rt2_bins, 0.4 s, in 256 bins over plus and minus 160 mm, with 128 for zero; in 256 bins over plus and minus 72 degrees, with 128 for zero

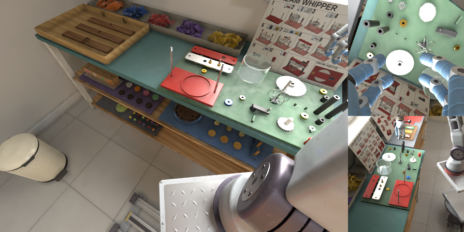R 660 -347 249, 0 1 -100, 6 100 1, 50, tips 18 -37 147, 18 28 147, -18 28 147, -18 -28 147. Head -5 56. Camera 301 184 534, 55 -5 -83, -9 -100 0

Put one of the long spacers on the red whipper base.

0 111 73 98 128 128 142 183 128 135 128 128 125 128 128 125 128 128 131 128 128 128
